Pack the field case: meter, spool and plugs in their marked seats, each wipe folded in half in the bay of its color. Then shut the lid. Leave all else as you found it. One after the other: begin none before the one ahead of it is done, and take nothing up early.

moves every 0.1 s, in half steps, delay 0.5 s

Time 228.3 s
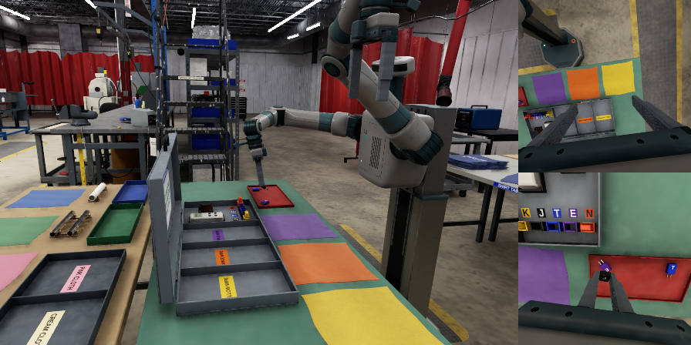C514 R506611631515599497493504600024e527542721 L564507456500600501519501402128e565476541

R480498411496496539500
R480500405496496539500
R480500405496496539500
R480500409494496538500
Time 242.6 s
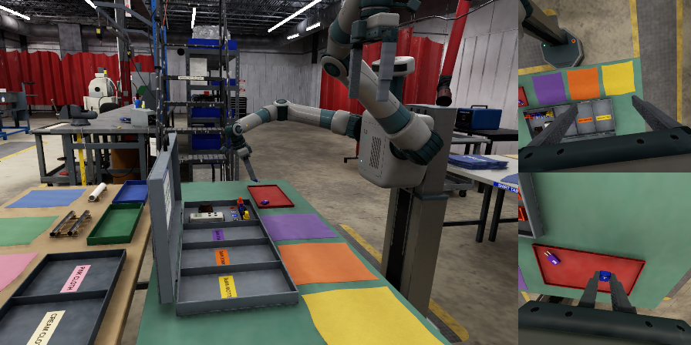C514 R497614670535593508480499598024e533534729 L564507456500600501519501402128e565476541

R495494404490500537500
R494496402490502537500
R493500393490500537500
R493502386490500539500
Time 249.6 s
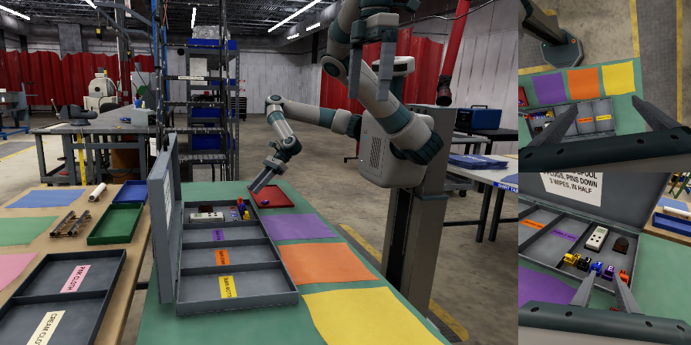C514 R496610607437571469455500590041e524528711 L564507456500600501519501402128e565476541

R531546559500476500500e532544533
R523534543500482500500
R512522526
hold
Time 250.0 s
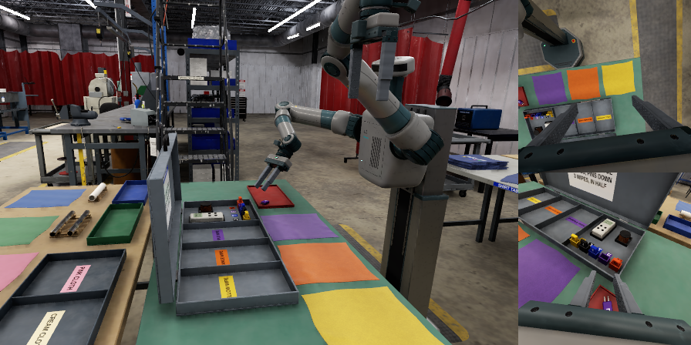C514 R505613622446571455436500577041e540539740 L564507456500600501519501402128e565476541

R502506505
hold
hold
hold
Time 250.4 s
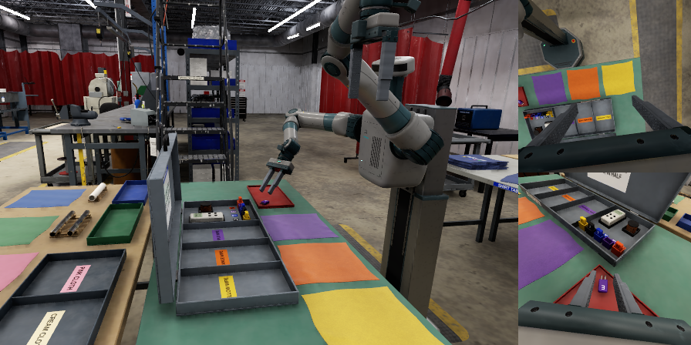C514 R511621634453571447424500565041e556549756 L564507456500600501519501402128e565476541

hold
R499508504
R499516504500500500503
R499524504
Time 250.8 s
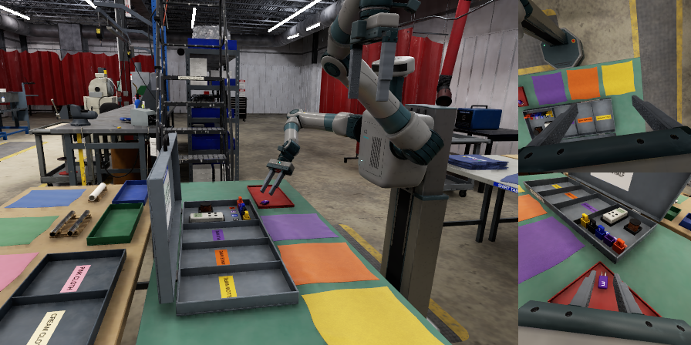C514 R512621634454571446424500565041e557549757 L564507456500600501519501402128e565476541

R497530501498498499494
R499532502
R499534504
R499530504
R497528503
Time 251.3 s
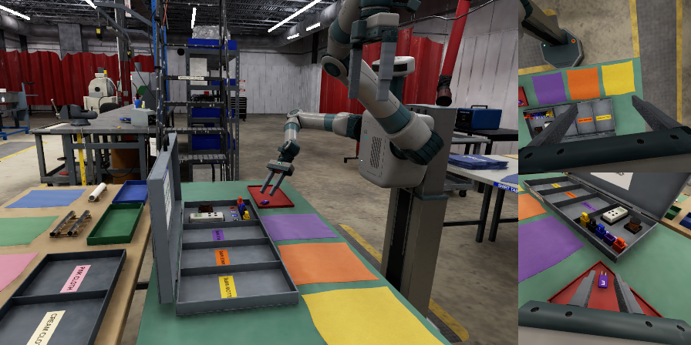C514 R512623634454571446424500565044e557550756 L564507456499600501519501402128e565476541

R499522502e454520457
R499516502500500500503e457522461
Re457514461
R499506504500500500494
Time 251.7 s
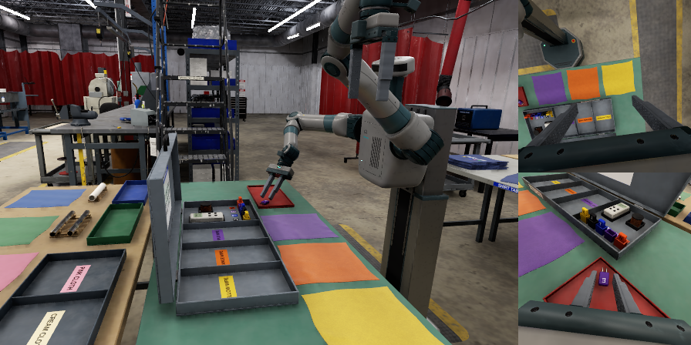C514 R511628634455571446423500564038e556553756 L564507456499600501519501402128e565476541

hold
hold
hold
hold
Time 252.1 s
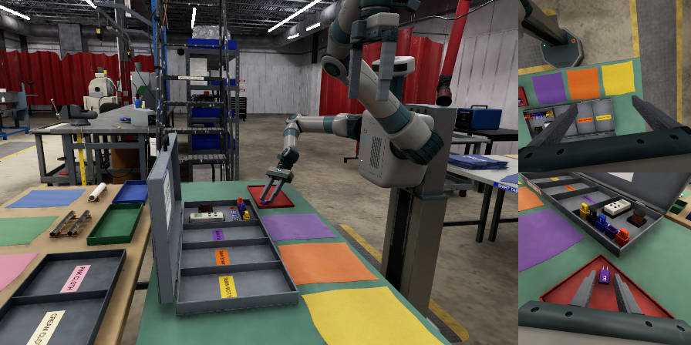C514 R511631634455571446423500564041e556556756 L564507456500600501519501402128e565476541

hold
R499502502500500500495
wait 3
R499504504
hold
R499504504500500500495
hold
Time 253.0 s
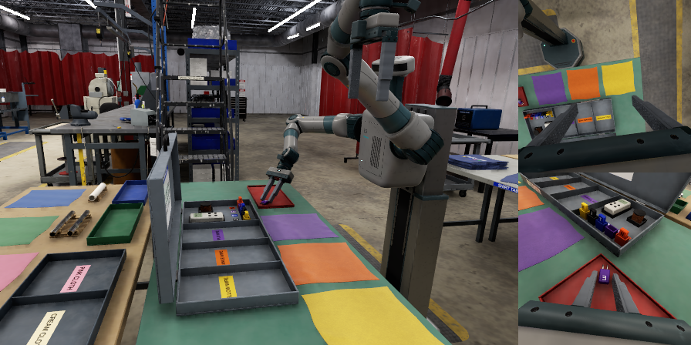C514 R511631634455571446423500564036e556557756 L564507456500600501519501402128e565476541

R499502504500500500495
R499502502
R499502502498500499495
hold
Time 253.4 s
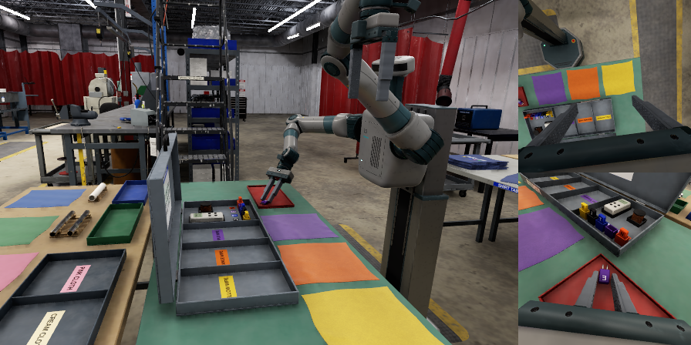C514 R511631634455571446423500564025e556557756 L564507456500600501519501402128e565476541

hold
R499504504500500500500
hold
hold
hold
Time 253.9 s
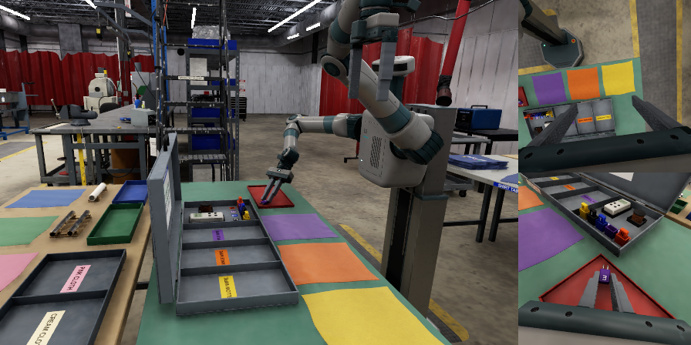C514 R511631634455571446423500564024e556557756 L564507456500600501519501402128e565476541

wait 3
R499504502
hold
hold
R501478503503496503500
R501454503509490505500
R500438504514484509500
R502442505520478510500e442436455
R500454504523476513500e437434447
R497466501525474514500
R494476498525472514500
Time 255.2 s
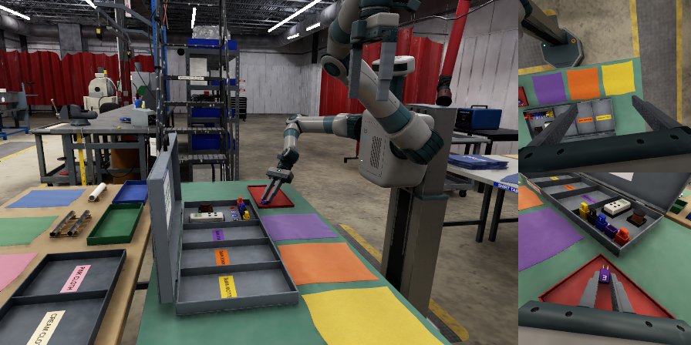C514 R511631634455571446423500564024e556556756 L564507456500600501519501402128e565476541

R493478495525472514500
R493480495525472514500
R494482493525474514500
R492482493527474514500
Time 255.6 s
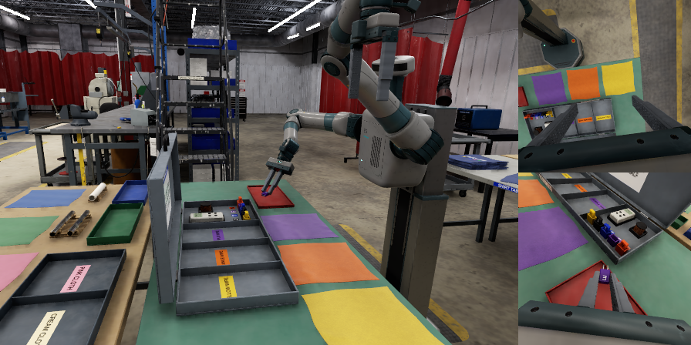C514 R512620634456573448417488554024e556547756 L564507456499600500519501402128e564476541

R491482490527472514500e422432405
R490484488526472516500e424430406
R488486487524472515500e429432405
R488488487524474515500e430434401
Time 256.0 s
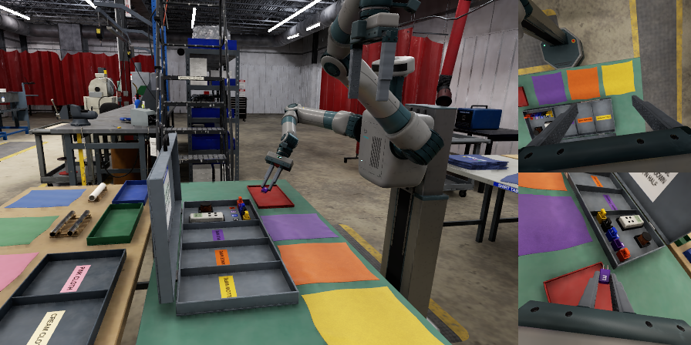C514 R511615633458577453411473536024e552540752 L564507456500600501519501402128e565476541

R486490486525474514500
R486492486525472514500
R484492486525472514500
R484492486526472516500
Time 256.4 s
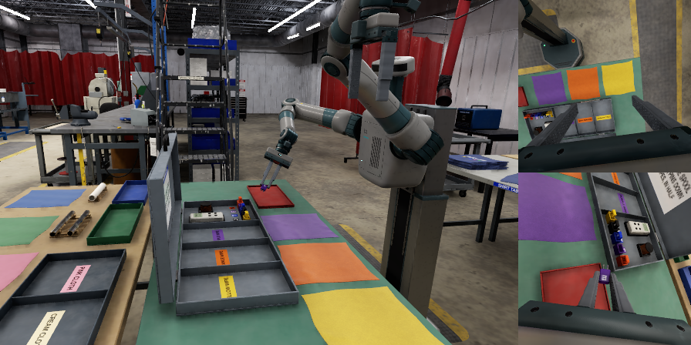C514 R509612631458581458409461515024e546532746 L564507456499600500519501402128e565476541

R485494484526474516500e440452392
R487496484524474515500e444466394
R485498484524474515500e446470394
R484498486524472515500e451460390
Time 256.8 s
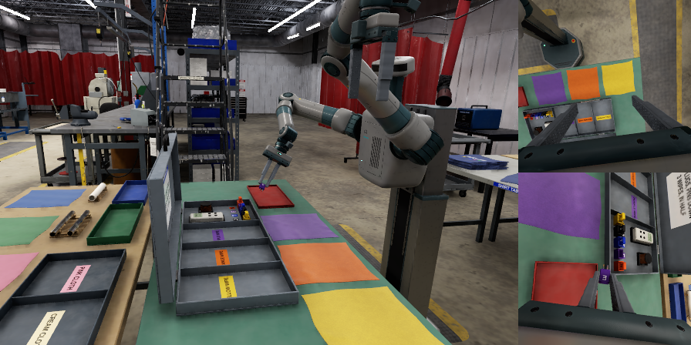C514 R507610627457583464412452494024e541525738 L564507456499600500519501402128e565476541

R484500486524472515500
R484500486525472514500
R483502487525474514500
R482502485526474516500
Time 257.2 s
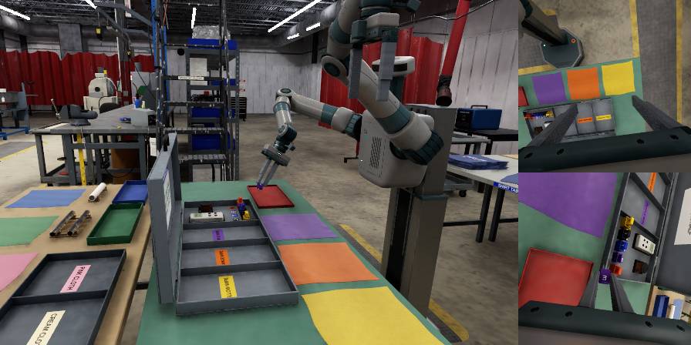C514 R505608624455584469420447471024e536520730 L564507456499600501519501402128e565476541

R483500483526472516500e462470385
R484500481526472516500e462480396
R482500480524472515500e466484396
R480502480524474515500
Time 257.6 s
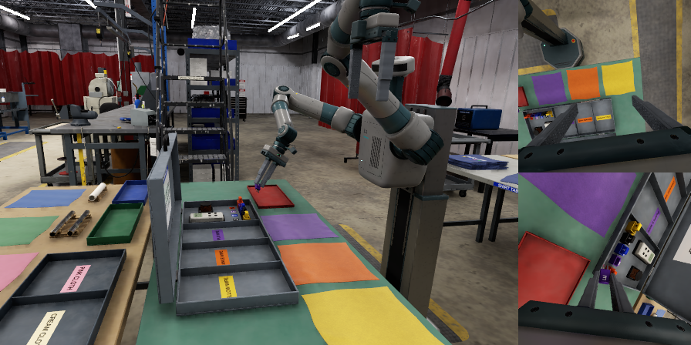C514 R502608620452584474432446450024e532516722 L564507456499600500519501402128e565476541

R479502477524474515500
R481502478524472515500
R481502478524472515500e475482388
R480502480524472515500e475496397
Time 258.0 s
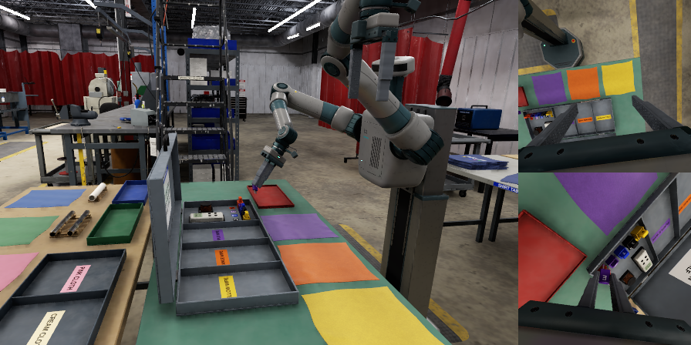C514 R499608617449583479447450432024e529513713 L564507456499600501519501402128e565476541

R480502480524474515500e477496395
R479502482526474516500
R479500482526472516500
R480500484526472516500e485490403
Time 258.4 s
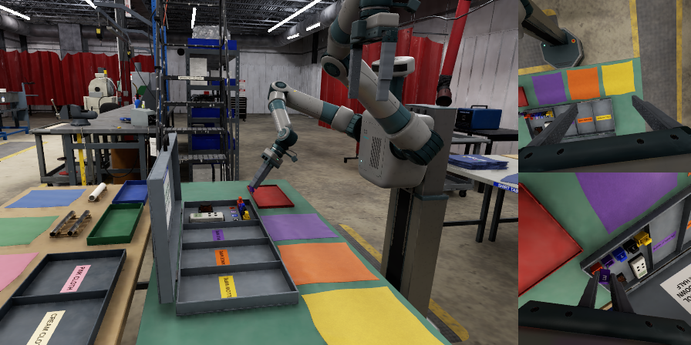C514 R496608612444581483464458417024e526511704 L564507456499600500519501402128e565476541

R479502488524472515500e484506417
R479504492524474515500e485506420
R479506494524474515500e488500419
R480514497522476515500e486508424
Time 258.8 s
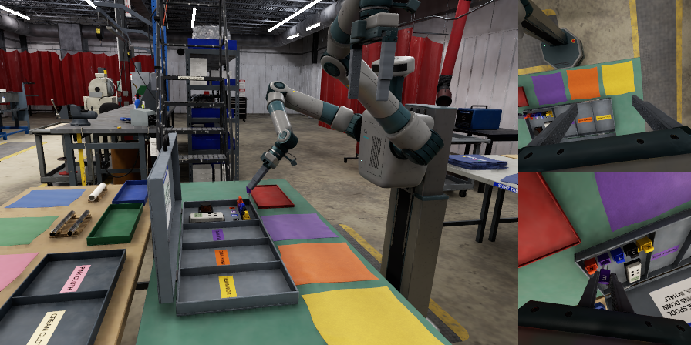C514 R492608608440578486482469407024e524511696 L564507456499600500519501402128e565476541

R484526498521478512500e481528431
R487532501515482510500
R490528503510486508500
R494518504
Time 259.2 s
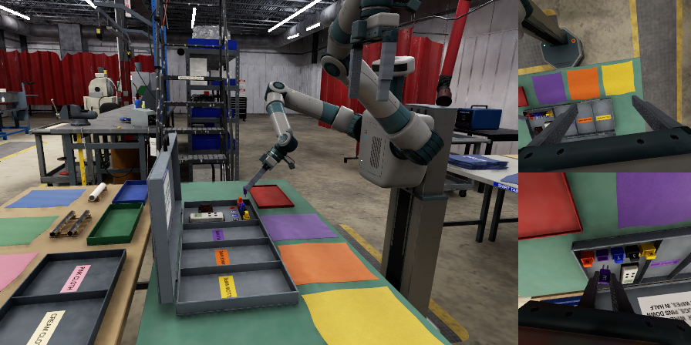C514 R489608605435575487501483401024e523511691 L564507456499600501519501402128e565476541

hold
R500504504502500501500
hold
hold
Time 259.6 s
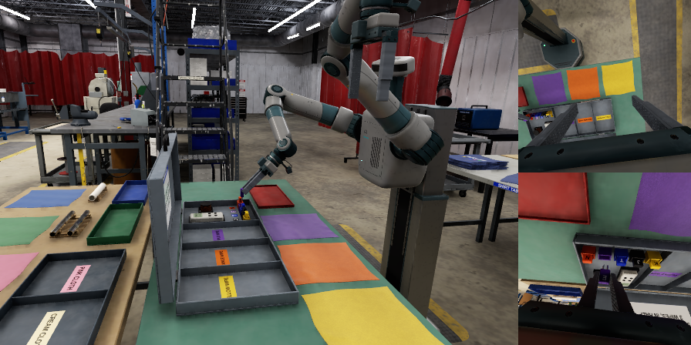C514 R486612604431572487515497401024e521516688 L564507456499600501519501402128e565476541

hold
hold
hold
R498500506
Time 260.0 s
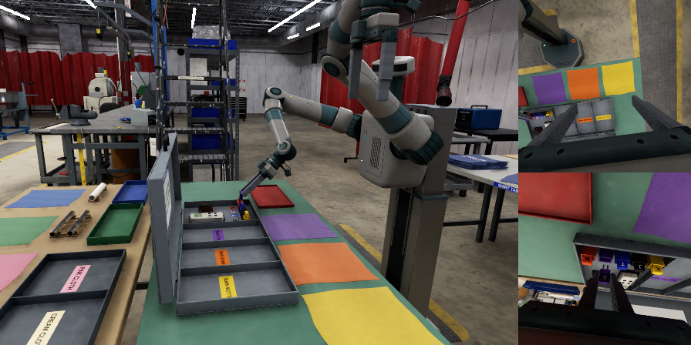C514 R485614604430570486519499402024e520518688 L564507456499600501519501402128e565476541

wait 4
R500506504
R502510505
R502514505
R502516507
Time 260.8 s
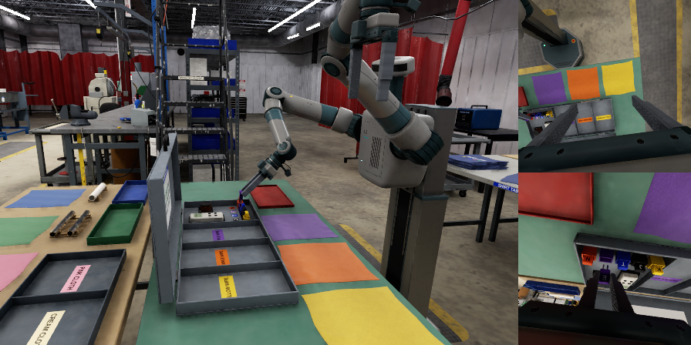C514 R485614604430571487519500402024e520517688 L564507456499600501519501402128e565476541

R500516506
R500516506
R500516506
R500516504e489518449
R500516504e488524457
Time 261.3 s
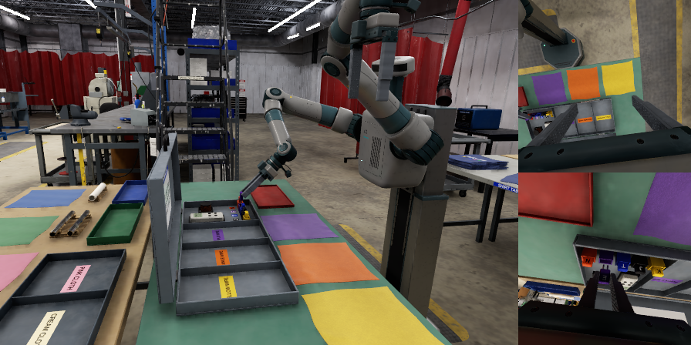C514 R486615604430571487519500402024e520518687 L564507456499600501519501402128e565476541

R499516504e488526459
R499514504e489520455
R499516504e489514449
R499516504
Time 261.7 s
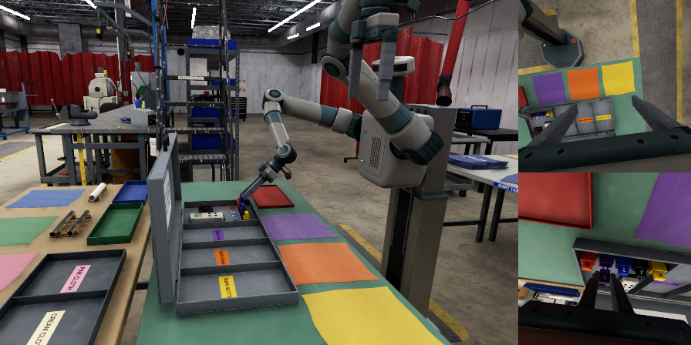C514 R486618604430571487519500402024e519520687 L564507456499600501519501402128e565476541

R500516504
R500516504
R500516504
R499514504
